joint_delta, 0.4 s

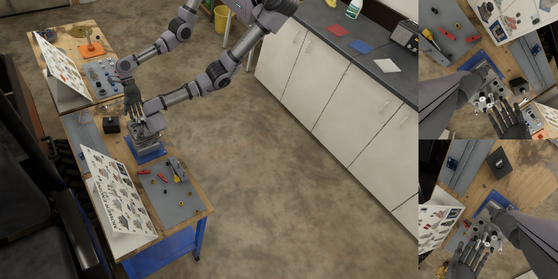R joints 27 -9 51 32 -78 87, 526 -17 228, -1 97 -23, 0 -23 -97, 28, tips 55 104 75, 30 144 97, 5 150 106, -20 144 97, -44 122 85. L joints 27 -7 51 35 -78 86, 525 32 226, 0 -98 -22, 0 -22 98, 28, tips 55 -104 75, 30 -143 97, 5 -150 106, -20 -145 98, -44 -122 86. Torso joints 802. Base. Camera 780 930 1256, -37 -50 -78, -86 50 9

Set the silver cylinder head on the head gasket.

R502528500553487481494t500500500i500499500m500490509r500500501l500500500 L503528497555487480495i500500499m500508508r500500500l500500500 B500500500
